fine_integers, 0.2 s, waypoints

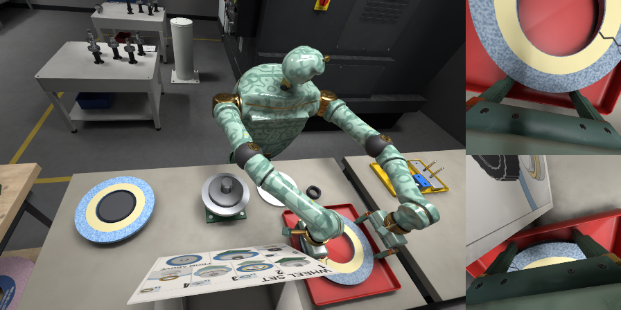R 681 -61 17, 0 7 -100, -100 6 0, 110. L 693 183 19, -3 -21 -98, -100 5 2, 110. Base. Camera 848 -418 731, -64 22 -74, 21 97 10
68095,-6102,1694,-21196,22499,806,11000,69345,18316,1910,20522,-21464,1910,11000,0,0,0

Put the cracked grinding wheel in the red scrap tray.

67987,-6029,1816,-21071,22555,992,11000,69271,18054,2018,20367,-21458,2035,11000,2,11,0
